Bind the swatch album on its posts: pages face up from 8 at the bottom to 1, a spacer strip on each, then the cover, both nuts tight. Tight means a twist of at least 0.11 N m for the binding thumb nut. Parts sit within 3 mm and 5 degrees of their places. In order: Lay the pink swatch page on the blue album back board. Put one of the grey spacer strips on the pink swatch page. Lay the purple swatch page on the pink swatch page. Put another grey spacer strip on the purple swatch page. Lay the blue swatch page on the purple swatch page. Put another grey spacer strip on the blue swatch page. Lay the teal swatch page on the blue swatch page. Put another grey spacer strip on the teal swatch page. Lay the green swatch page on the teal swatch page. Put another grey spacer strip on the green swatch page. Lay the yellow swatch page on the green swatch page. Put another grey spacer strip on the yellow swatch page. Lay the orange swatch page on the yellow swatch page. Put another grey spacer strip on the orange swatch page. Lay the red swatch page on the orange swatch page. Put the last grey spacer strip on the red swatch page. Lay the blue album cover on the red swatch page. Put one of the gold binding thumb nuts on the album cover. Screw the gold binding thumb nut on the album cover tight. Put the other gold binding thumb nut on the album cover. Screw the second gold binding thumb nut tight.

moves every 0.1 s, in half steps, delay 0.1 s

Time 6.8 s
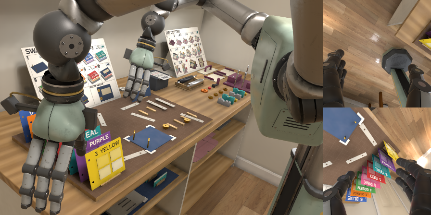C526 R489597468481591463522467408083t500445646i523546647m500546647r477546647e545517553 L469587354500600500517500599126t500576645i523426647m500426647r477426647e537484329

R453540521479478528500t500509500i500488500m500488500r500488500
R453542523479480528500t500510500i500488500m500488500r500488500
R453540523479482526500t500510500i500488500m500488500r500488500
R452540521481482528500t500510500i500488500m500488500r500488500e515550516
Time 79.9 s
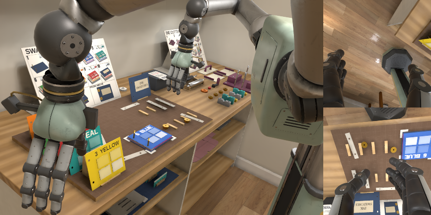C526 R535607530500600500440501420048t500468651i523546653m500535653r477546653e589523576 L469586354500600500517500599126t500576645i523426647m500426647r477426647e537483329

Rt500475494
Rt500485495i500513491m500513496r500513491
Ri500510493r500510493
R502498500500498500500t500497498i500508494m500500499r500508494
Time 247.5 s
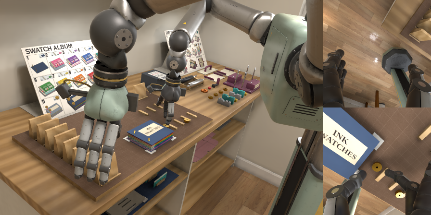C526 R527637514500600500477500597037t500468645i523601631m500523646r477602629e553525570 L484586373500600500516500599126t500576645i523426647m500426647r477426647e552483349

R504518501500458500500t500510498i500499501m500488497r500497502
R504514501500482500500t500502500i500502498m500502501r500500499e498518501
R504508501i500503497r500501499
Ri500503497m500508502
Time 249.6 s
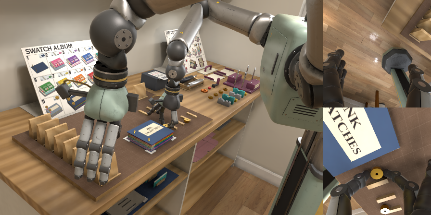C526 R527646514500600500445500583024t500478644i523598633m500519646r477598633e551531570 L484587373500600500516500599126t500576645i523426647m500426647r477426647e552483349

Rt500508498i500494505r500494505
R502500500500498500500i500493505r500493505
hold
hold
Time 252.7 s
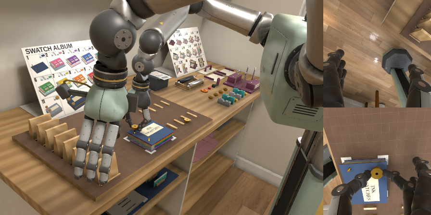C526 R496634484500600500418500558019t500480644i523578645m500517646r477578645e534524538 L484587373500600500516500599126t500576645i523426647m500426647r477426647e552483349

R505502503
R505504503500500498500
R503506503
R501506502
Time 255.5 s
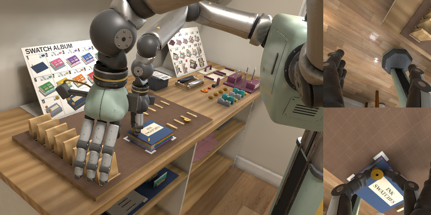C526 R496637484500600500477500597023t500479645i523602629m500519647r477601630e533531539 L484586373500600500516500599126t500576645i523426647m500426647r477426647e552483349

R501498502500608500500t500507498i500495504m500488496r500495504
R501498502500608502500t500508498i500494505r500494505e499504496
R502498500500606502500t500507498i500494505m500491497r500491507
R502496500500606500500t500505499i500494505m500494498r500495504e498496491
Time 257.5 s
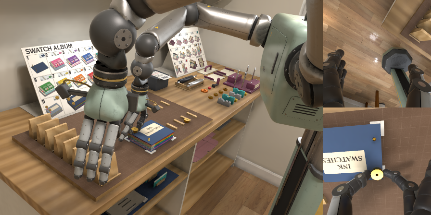C526 R496637484500600501433501426022t500479645i523600632m500519647r477597634e533535540 L484586373500600500516500599126t500576645i523426647m500426647r477426647e552483349

R504498501500608500500t500503499i500499501m500497499e499500496
R502496500500606500500t500500501i500502499m500500501r500502499
R502496500500564500500t500499500m500501500
R504498501500480500500t500499500m500501500
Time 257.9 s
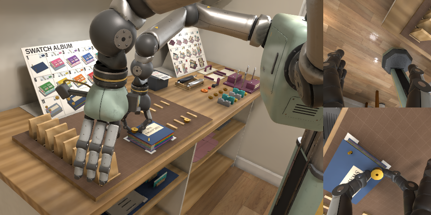C526 R496637484501600500400501494023t500479645i523599633m500520647r477596635e533536541 L484587373500600500516500599126t500576645i523426647m500426647r477426647e552483349

R502498500500416502500t500498500m500501500e499474489
R502498500500392500500t500498500m500501500
R504498501500390500500t500497500i500502498m500503500r500503497
R503500503500390500500i500503497r500504496e498474483
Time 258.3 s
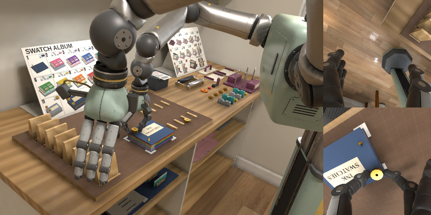C526 R496637483501600501421501439026t500477645i523598633m500521647r477595635e533533539 L484587373500600500516500599126t500576645i523426647m500426647r477426647e552483349

R501498502500392500500r500505496
R501498502498392500500r500507494
R501498502498392500500r500507494e500470482
R501498502500390500500r500504496
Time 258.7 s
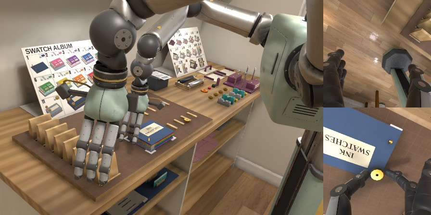C526 R497637484500600500491500400030t500475645i523597634m500523647r477599633e533527537 L484587373500600500516500599126t500576645i523426647m500426647r477426647e552483349

R504498501500390500500i500506494r500504497
R504498501500392500500e499486485
R503498503500390502500e499496494
R503500503500392500500i500504496e500504502
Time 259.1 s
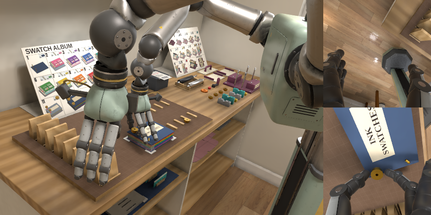C526 R497637484500600501568500427030t500475645i523599633m500523647r477602630e533521533 L484587373500600500516500599126t500576645i523426647m500426647r477426647e552483349

R501498502500390500500e498506500
R502498500500390500500
R502498500500394500500e499498496
R502498500500392500500e499508504
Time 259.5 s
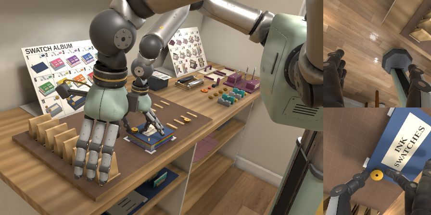C526 R497637484500600500600500501030t500475645i523598633m500523647r477603629e533520532 L484587373500600500516500599126t500576645i523426647m500426647r477426647e552483349

R501500502500390500500i500504496e499508504
R501500502498390500500e500506502
R502498500498392500500e500500500
R502498500500394500500e500500500
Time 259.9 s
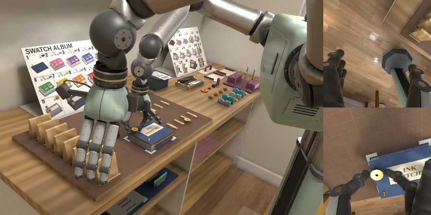C526 R496637484500600500566500575030t500475645i523598633m500523647r477603629e533521533 L484587373500600500516500599126t500576645i523426647m500426647r477426647e552483349

R504498501500392502500i500504496e499502498
R504498501500390500500e500502500
R501498502500390500500e500504502
R502498500500392500500
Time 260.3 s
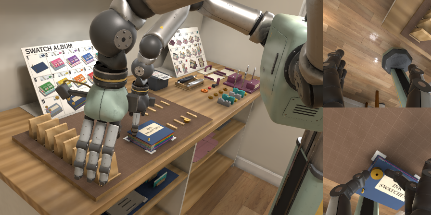C526 R496637484500600500490500600030t500475645i523598633m500523647r477603629e534521533 L484587373500600500516500599126t500576645i523426647m500426647r477426647e552483349

R502498500500390500500t500504500i500505496m500496500e499486485
R503498503500390500500t500503499m500496499r500499501
R503500503498412500500t500507498i500502498m500491497r500496503
R501500502500456500500t500503500i500503497m500498500r500499500
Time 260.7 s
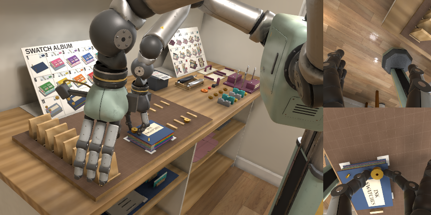C526 R496637484501600500421500561025t500478645i523600631m500520646r477602629e534518531 L484587373500600500516500599126t500576645i523426647m500426647r477426647e552483349

Rt500503499i500502498m500496499r500501500
R502498500t500505499i500501499m500491498r500498502
Rt500508497i500497502m500486495r500496504
Rt500508497i500494505r500494505
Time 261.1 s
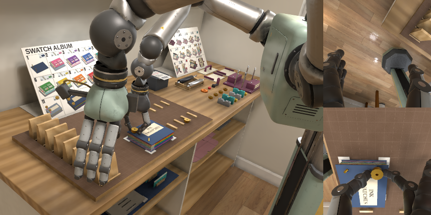C526 R496637484501600500415500552020t500480644i523598633m500518646r477600631e534516530 L484587373500600500516500599126t500576645i523426647m500426647r477426647e552483349

R504498501t500509497i500494504r500494505
Rt500508498i500496503m500489496r500494505
Rt500507498r500493505
R502498500i500496503r500493505
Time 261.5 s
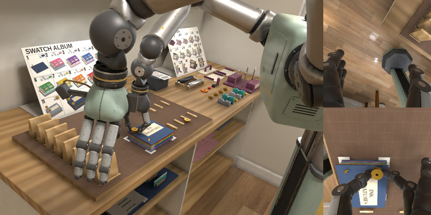C526 R496637484501600500415500552019t500480644i523591639m500517646r477594637e534516530 L484587373500600500516500599126t500576645i523426647m500426647r477426647e552483349

Rt500506498i500498501m500490497
Rm500491497r500496503
R502498500498504501500t500505499r500498501
R502498500500540502500m500492498r500500499
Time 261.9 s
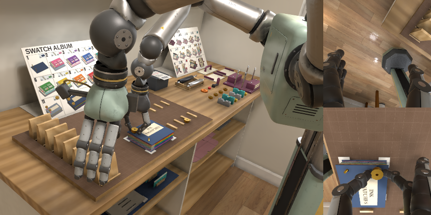C526 R496637484501600500415500552019t500480644i523586642m500518646r477588641e534516529 L484587373500600500516500599126t500576645i523426647m500426647r477426647e552483349

R504498501500582500500t500504499i500505497r500502498
R504498501500602500500i500506496m500493498r500506496
R502500500500606500500t500502499i500507495m500495498r500508495
R501498502500606500500i500506495m500496499r500509494
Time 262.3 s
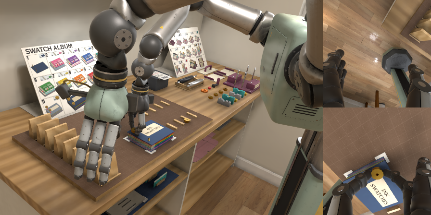C526 R496637484500600500461500592020t500480645i523588641m500518646r477586642e534521533 L484587373500600500516500599126t500576645i523426647m500426647r477426647e552483349

R501498502500608500500t500501500i500507495m500497499r500508494e499526514
R502500500500608500500i500508494m500496499r500506495
R502498500502608500500t500503499m500495498
R502498500502606500500i500505496r500504497
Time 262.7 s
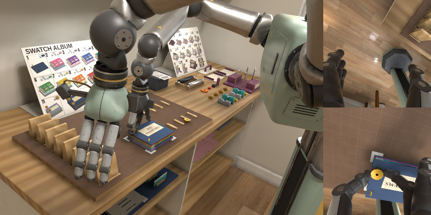C526 R496637484500600500541500591021t500479645i523591639m500518646r477592638e533527537 L484587373500600500516500599126t500576645i523426647m500426647r477426647e552483349

R502498500500604502500
R502498500500604502500
R502500500500608500500t500504499i500504497m500493498
R502500500500606500500t500505498i500502498m500492497r500501499e499512498
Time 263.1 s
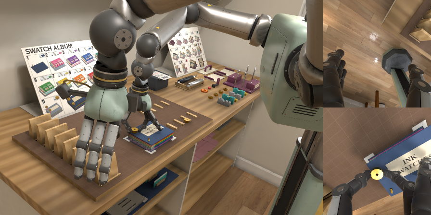C526 R496637484500600500594500534021t500480645i523591638m500518646r477593637e533534539 L484587373500600500516500599126t500576645i523426647m500426647r477426647e552483349

R501498502500606500500i500501499r500499500e499498496
R502498500500608500500r500499501e499500498
R502498500500608500500t500506498i500501499m500490497e499502498
R503498503500608500500t500507498i500501499m500489497r500501500e499498496
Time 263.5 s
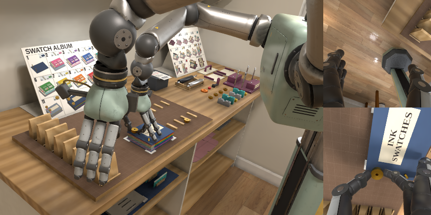C526 R496637484500600500589500454020t500480644i523589640m500518646r477590640e533535540 L484586373500600500516500599126t500576645i523426647m500426647r477426647e552483349

R503498503500606500500i500501499m500488496e499500496
R503498503502606500500i500502499m500489496r500499501e499502498
R503498503500608500500t500506498m500491497r500497502e500502500
R504498501500606500500t500505499m500493498e500506500
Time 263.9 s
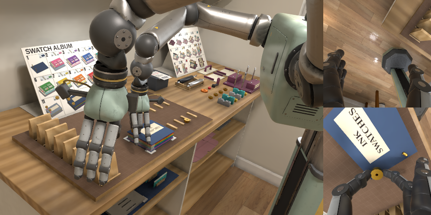C526 R497637484500600501528501404020t500480645i523586642m500517646r477590639e533535539 L484587373500600500516500599126t500576645i523426647m500426647r477426647e552483349

R504498501500606500500i500503498m500494498r500499500e499502496
R504498501500606500500t500504499i500503498r500502499e500504500
R504498501500606500500t500503499i500504497m500495499e500500500
R503498503500606500500i500505496m500496499r500501499
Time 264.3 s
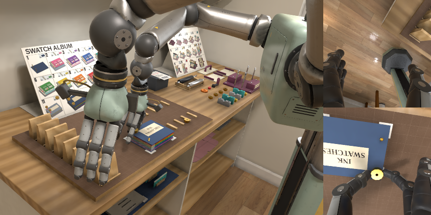C526 R497637484501600500450501414020t500480645i523590640m500518646r477589640e533535540 L484587373500600500516500599126t500576645i523426647m500426647r477426647e552483349

R503498503500608500500t500502499i500504497m500497499r500502498e500502500
R502500500500608500500t500501500i500501499m500498500r500501499e499502496
R502498500501598502500t500499500i500499500m500499500r500501500
R502498500500524502500m500500499r500499501
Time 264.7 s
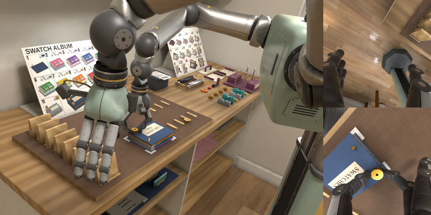C526 R496637484501600500403501477021t500479645i523589640m500519647r477591638e533536541 L484587373500600500516500599126t500576645i523426647m500426647r477426647e552483349

R502498500500440500500t500499500i500502499e498486493
R502498500500400500500t500499500m500501500
R504498501500390500500t500497500m500503500e498472485
R503498503500390500500t500497500m500503500
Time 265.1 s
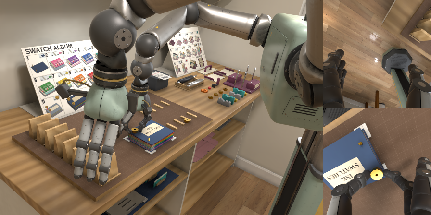C526 R497637483501600500421501439024t500478645i523588641m500520646r477589640e533534540 L484587373500600500516500599126t500576645i523426647m500426647r477426647e552483349

R501496502500390500500t500497500e498468481
R501498502500392500500t500499500i500507495r500506496
R502500500500392500500i500506496r500509493
R502500500500390500500i500510492e499470477
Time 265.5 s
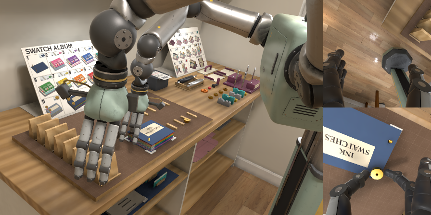C526 R497637484500600501493501400029t500475645i523592638m500522646r477592638e533527537 L484587373500600500516500599126t500576645i523426647m500426647r477426647e552483349

R501498502500392500500i500508493
R501496502500390500500r500505496
R504498501500390500500i500505496r500504497e499490487
R504498501500390500500r500504496e499500496
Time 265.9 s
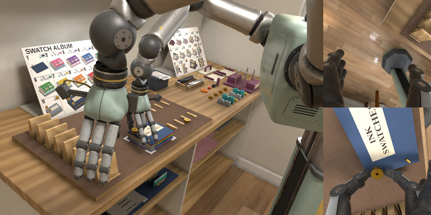C526 R496637484500600501569501427029t500475645i523600631m500522646r477596635e533521532 L484587373500600500516500599126t500576645i523426647m500426647r477426647e552483349

R501500502498392500500r500504496e499500496
R501498502500392500500e499504498
R502498500500392500500r500506495e499502498
R504498501500390500500e499504498
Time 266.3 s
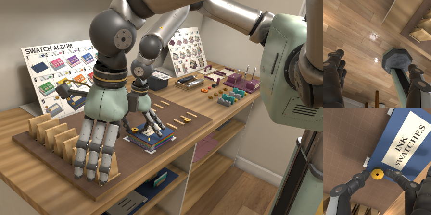C526 R496637484500600501600500501029t500475645i523603629m500522646r477597634e533520532 L484587373500600500516500599126t500576645i523426647m500426647r477426647e552483349

R502498500500390500500e500502500
R503498503500392500500e500500500
R501498502500392500500e500502502
R501498502500392500500e500500500
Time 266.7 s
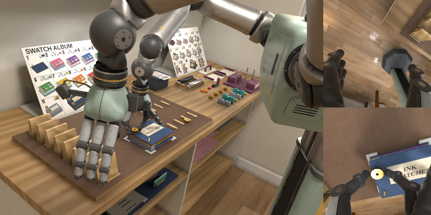C526 R496637484500600500567500575029t500475645i523603629m500522646r477602629e533520532 L484586373500600500516500599126t500576645i523426647m500426647r477426647e552483349

R502500500498392500500e500502500
R502498500498390500500e499508504
R503498503500390500500e499506504
R503498503500394500500e498504500
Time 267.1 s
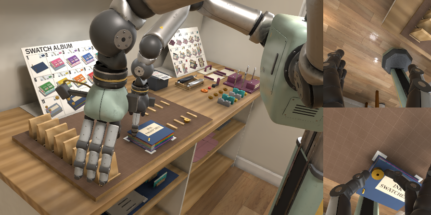C526 R496637484500600500489500599029t500475645i523603629m500522646r477603629e534521533 L484587373500600500516500599126t500576645i523426647m500426647r477426647e552483349

R501498502500392500500t500502500
R501498502500392500500t500505500m500496501
R502498500500398500500t500504499m500496499r500499500
R504500501500434500500t500501500m500500501r500500499
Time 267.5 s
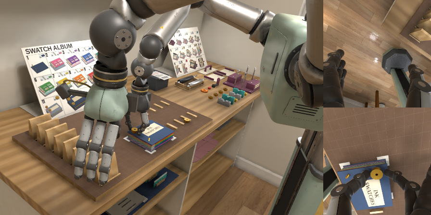C526 R496637484500600500420500560025t500478645i523603629m500521647r477603629e534518531 L484587373500600500516500599126t500576645i523426647m500426647r477426647e552483349

R503500503498474500500t500502500m500499500r500500499
Rt500504499m500495499r500501500
R501498502t500507498i500497503m500488496r500499502
R502498500500506500500t500509497i500493506m500486495r500495504
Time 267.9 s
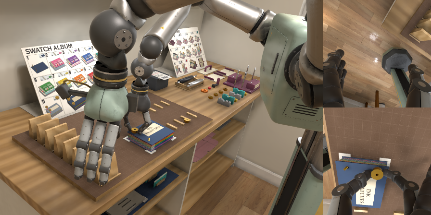C526 R496637484501600500409501542021t500480645i523603629m500519646r477603629e534516530 L484587373500600500516500599126t500576645i523426647m500426647r477426647e552483349

R502498500502542500500t500508497i500493506m500489496r500494505
R502498500501584502500t500507498i500493506m500491497r500492507
R502498500500606502500t500505499i500493505m500493498r500494505
R502498500500608500500m500494498
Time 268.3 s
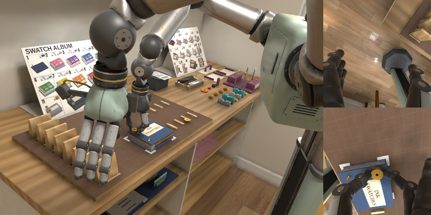C526 R496637484500600500435500576019t500480645i523595636m500518646r477594637e534519531 L484587373500600500516500599126t500576645i523426647m500426647r477426647e552483349

R504498501500610500500t500504499r500498501
R504498501500610500500t500503499i500498501m500496499r500501499
R502498500500608500500t500502499i500499500m500497499r500504497
R502498500500610500500i500501499r500507495
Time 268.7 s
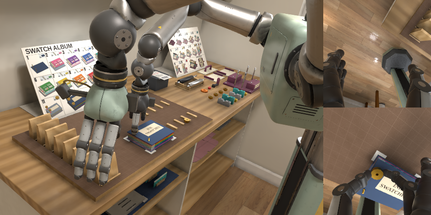C526 R496637484500600500513500599020t500480645i523590639m500518646r477588640e533526536 L484587373500600500516500599126t500576645i523426647m500426647r477426647e552483349

R502498500500608500500t500501499i500503498m500498499r500508494
R503498503502610500500i500504497m500497499r500507494e499526506
R502498500502610500500t500503499m500495498
R502498500500610500500t500506498i500499500m500491497r500503498
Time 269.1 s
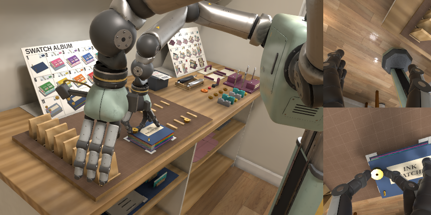C526 R496637484500600500582500558021t500480645i523592637m500519646r477593637e533532539 L484587373500600500516500599126t500576645i523426647m500426647r477426647e552483349

R502498500500608500500t500509497i500494504m500487495r500501500e499508498
R501498502500608500500r500498501
R501498502500610500500i500494504m500488496r500497502e499498496
R501498502500610500500i500493504r500494504
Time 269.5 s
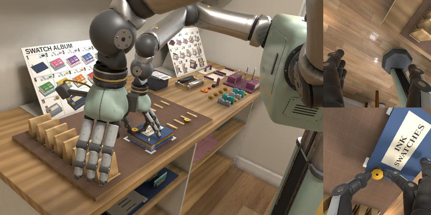C526 R496637484501600500598500479019t500481644i523588640m500518646r477592638e533536540 L484587373500600500516500599126t500576645i523426647m500426647r477426647e552483349

R502498500502610500500t500507498i500493504m500489497r500493504e498498493
R502498500500608500500i500494503e499496496
R502498500500608500500i500495502m500490497r500496502e499496496
R502498500500608500500t500506498m500492497r500496502e500504502
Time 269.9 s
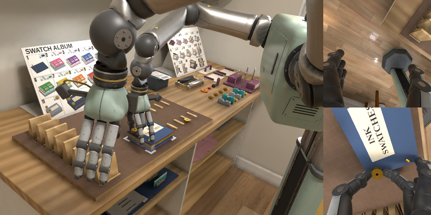C526 R496637484501600500550500413019t500480644i523580644m500518646r477585642e533535539 L484587373500600500516500599126t500576645i523426647m500426647r477426647e552483349

R504498501502608500500t500505499i500499500m500494498r500496502e500504502
R504498501500610500500t500504499i500504498m500495498r500498501e500504500
R504498501500610500500t500503499i500506497m500496499r500502499e500502500
R504500501500610500500i500508496r500505497e500504500
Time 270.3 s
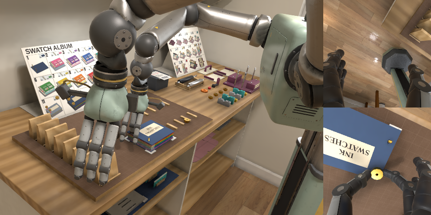C526 R496637483501600500470500405020t500480645i523580644m500518646r477582643e533535540 L484587373500600500516500599126t500576645i523426647m500426647r477426647e552483349

R504500501500608500500t500503499i500507496m500497499r500506496e500504500
R504498501500610500500t500502499e500502500
R504498501500610500500t500501500i500499501m500499500r500499500
R502498500500598500500t500499500i500496503m500499500r500496503
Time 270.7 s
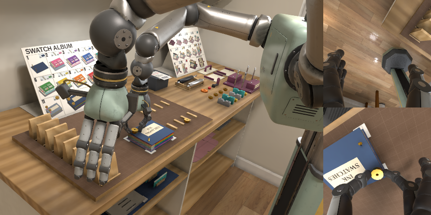C526 R496637483501600500409501458021t500480645i523587640m500519646r477587640e533535540 L484587373500600500516500599126t500576645i523426647m500426647r477426647e552483349

R501498502500524500500m500501500e499506496
R501498502500442500500t500499500
R502498500500400500500t500499500m500501500e497470487
R502498500500390500500t500497500i500499500m500503500
